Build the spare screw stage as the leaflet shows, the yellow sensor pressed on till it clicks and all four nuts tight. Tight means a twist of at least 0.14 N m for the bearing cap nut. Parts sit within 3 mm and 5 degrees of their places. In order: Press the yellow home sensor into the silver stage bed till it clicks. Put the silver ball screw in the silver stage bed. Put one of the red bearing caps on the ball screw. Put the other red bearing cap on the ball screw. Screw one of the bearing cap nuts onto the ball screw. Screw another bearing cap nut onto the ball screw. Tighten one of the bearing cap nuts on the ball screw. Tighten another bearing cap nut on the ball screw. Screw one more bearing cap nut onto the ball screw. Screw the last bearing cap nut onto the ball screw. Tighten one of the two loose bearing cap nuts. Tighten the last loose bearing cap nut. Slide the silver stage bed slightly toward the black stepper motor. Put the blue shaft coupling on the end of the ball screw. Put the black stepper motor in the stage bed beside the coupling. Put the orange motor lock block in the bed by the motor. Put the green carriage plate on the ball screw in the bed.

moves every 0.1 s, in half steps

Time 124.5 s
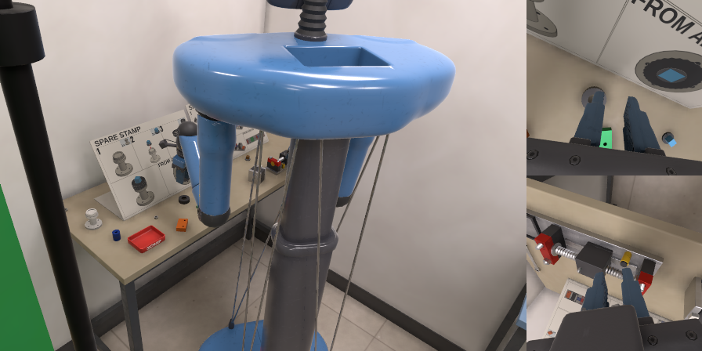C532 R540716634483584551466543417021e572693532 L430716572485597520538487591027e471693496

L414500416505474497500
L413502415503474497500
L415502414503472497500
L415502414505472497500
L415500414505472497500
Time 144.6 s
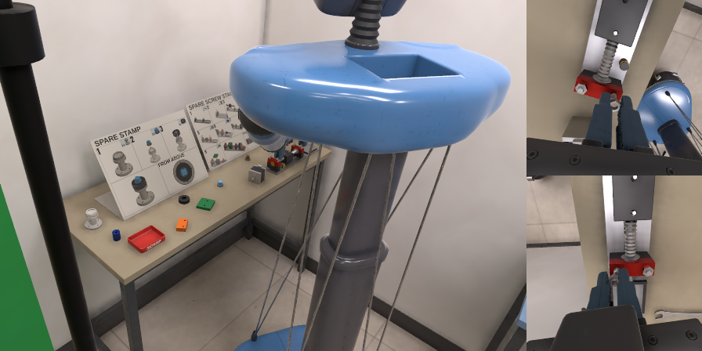C532 R557718665500600499415500553012e580653589 L528718631500600500584500445012e514655553

hold
hold
R500500500 L502500501
R497500501 L501502503
R496500501 L499504502502500501500
R496502501 L500508500
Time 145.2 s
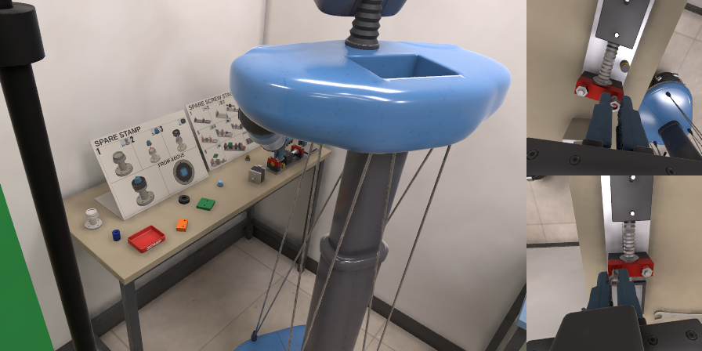C532 R557718666500600499415500553012e580652590 L528719632500600500584501445012e514655553

R498504499 L501510498
R498506499 L501510498
R500510500 L500510500
R500510500 L500510500
R500510500 L501508498
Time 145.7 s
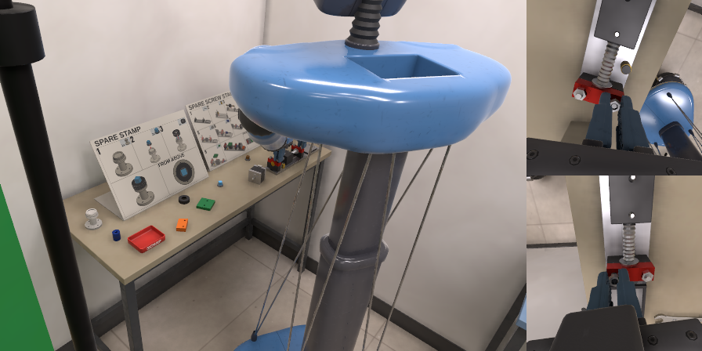C532 R556720666500600499415500553012e580652590 L528721631499600500584501445012e514654553

R500496500 L500500500
hold
hold
hold
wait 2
R500502500
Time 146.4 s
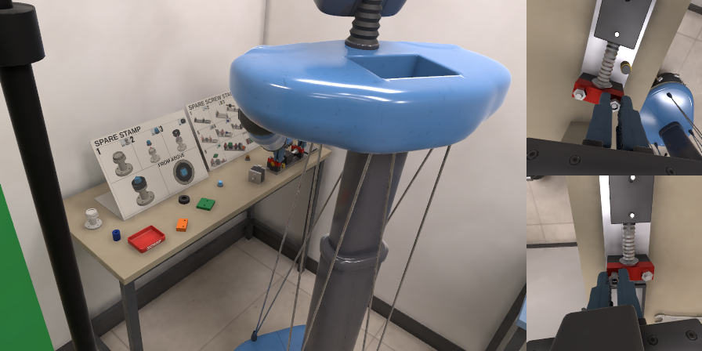C532 R556720666500600499415500553012e580652590 L528721631499600500584501445012e514655553

R500506500
R502508501501500498500
R502508501
R500508500
hold
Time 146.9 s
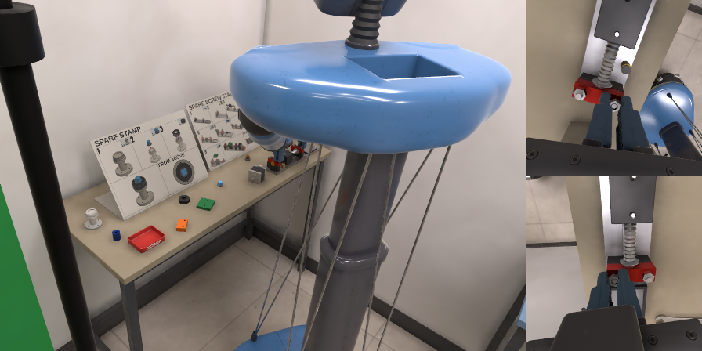C532 R556721666500600500415500553012e579651590 L528721631499600501584501445012e514654553

R500500500
hold
hold
hold
hold
hold
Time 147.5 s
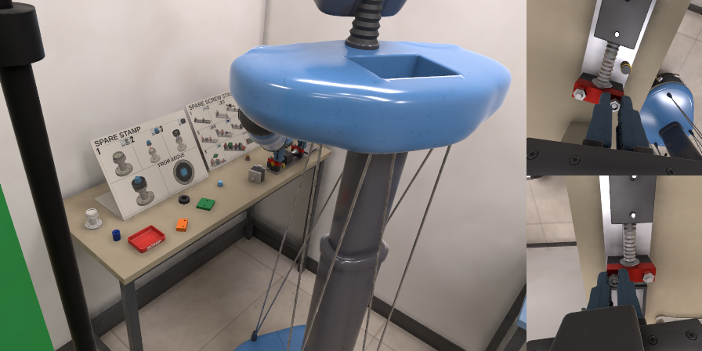C532 R556721666500600500415501553012e579651590 L528721631499600501584501445012e514655553

R500500500502548501500 L499500502500548500500
R500500500502596501500 L499500502500596500500
R500500500500612500500 L500500500500610500500
R500500500500612500500 L500500500500612500500
R500500500500612500500 L500500500500614500500
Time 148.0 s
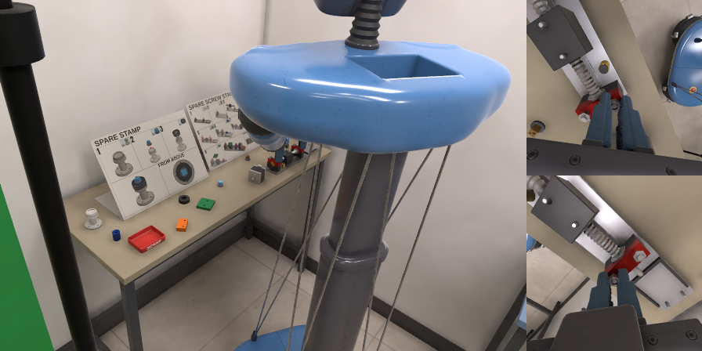C532 R556721666500600500488500599012e579652590 L528721631500600501510501401012e514655553

R500500500499614502500 L500500500500614500500
R500500500499614502500 L500500500500612500500
R500500500500612500500 L500500500500612500500
R500500500500612500500 L500500500500614500500
R500500500500612500500 L500500500500614500500
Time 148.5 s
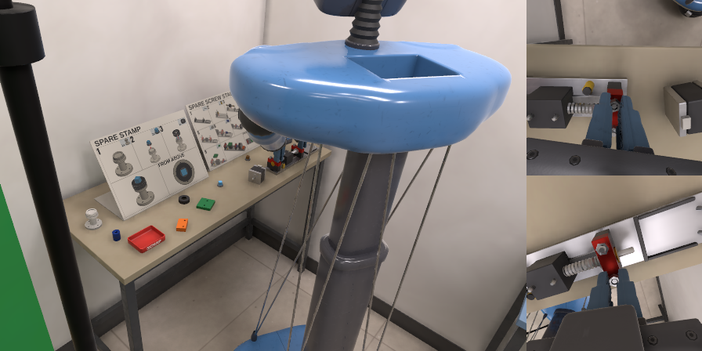C532 R556721666500600500581500558012e580652590 L528721631500600500417501444012e513655553

R500502500500614500500 L500500500500612500500
R500502500500614500500 L500500500500612500500
R500502500500612500500 L500500500500614500500
R500502500500612500500 L500500500500614500500
R500502500500614500500 L500500500500612500500
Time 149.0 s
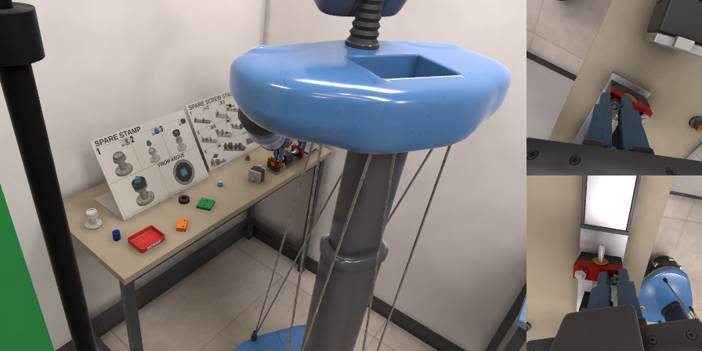C532 R556721666500600500590500456012e580651590 L528721631501600500411501547012e513654553

R500502500500614500500 L500500500500612500500
R500502500500612500500 L500500500500614500500
R500502500500612500500 L500500500500614500500
R500502500502614501500 L500500500499612502500
R500502500502614501500 L500500500500612500500
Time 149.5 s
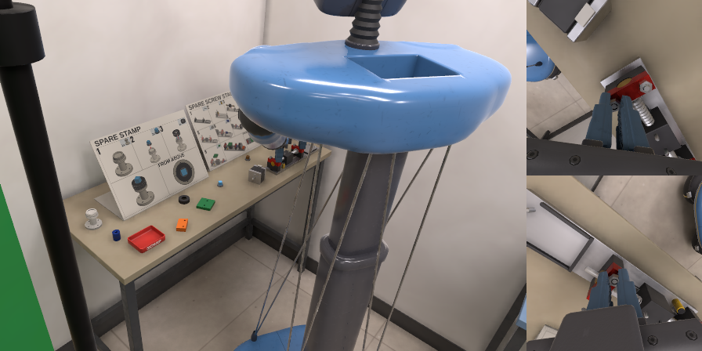C532 R556721666500600500514500401012e580652590 L528722631500600499488501599012e514653554

R500502500500612500500 L500500500500612500500
R500502500500612500500 L500500500500614500500
R500502500500612500500 L500500500500614500500
R500502500500606500500 L500500500500604500500
R500502500500566500500 L500500500500564500500
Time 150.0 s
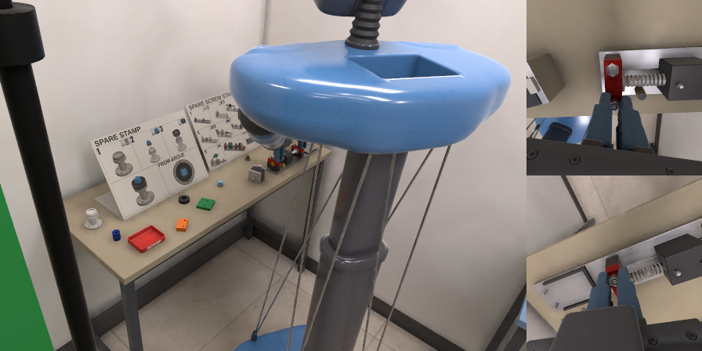C532 R556721666500600500417500444012e580652590 L528722631499600500584501555012e514654554

L500500500500524500500
R500500500500504500500
hold
hold
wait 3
L502500501
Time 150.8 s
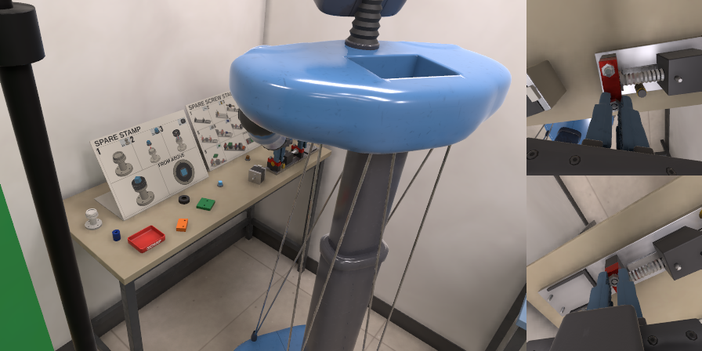C532 R556721666500600500415500447012e580652590 L528722631499600500586501551012e514654554

hold
hold
R500500500500500500510 L502500501500500500510
R500500500500500500507 L502500501500500500507
hold
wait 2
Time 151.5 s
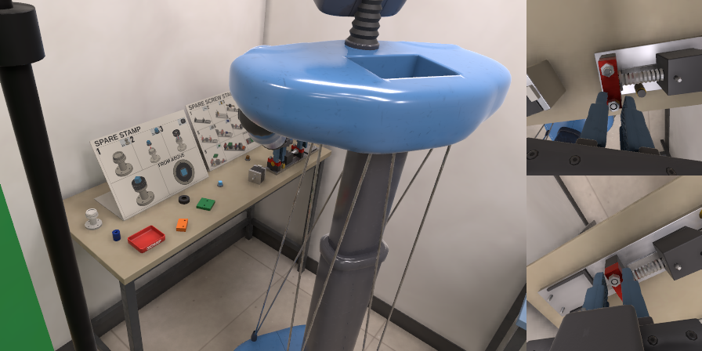C532 R556721666500600500415500447019e580652590 L528722632499600499586501551019e514653554

hold
R500500500500474500500 L500500500500474500500
R499500497500428500500 L498500499500428500500
R499498497502396501500 L499500497500396500500
R500500500500386500500 L501500498500388500500
